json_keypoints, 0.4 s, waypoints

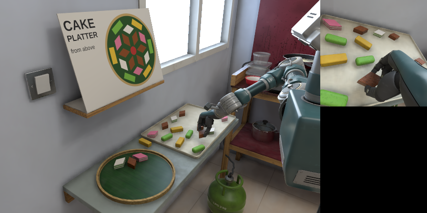R 391 -363 57, 15 14 -98, 70 -71 0, 17, tips 15 24 125, 15 68 125, 7 44 66, -10 41 59, -21 41 54. Base. Camera 238 673 666, 31 -85 -42, -94 -34 1
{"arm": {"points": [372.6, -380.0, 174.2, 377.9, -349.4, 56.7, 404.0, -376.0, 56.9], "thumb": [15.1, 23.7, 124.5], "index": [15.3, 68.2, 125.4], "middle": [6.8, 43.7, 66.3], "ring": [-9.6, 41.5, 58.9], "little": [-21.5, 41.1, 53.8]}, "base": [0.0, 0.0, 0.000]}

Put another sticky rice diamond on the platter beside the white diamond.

{"arm": {"points": [456.3, -254.3, 186.0, 473.5, -233.6, 68.5, 483.1, -254.1, 68.5], "thumb": [15.3, 31.1, 123.5], "index": [16.1, 61.3, 124.0], "middle": [6.8, 43.7, 66.2], "ring": [-9.6, 41.6, 58.5], "little": [-21.1, 41.1, 53.8]}, "base": [-0.1, 0.2, 0.000]}
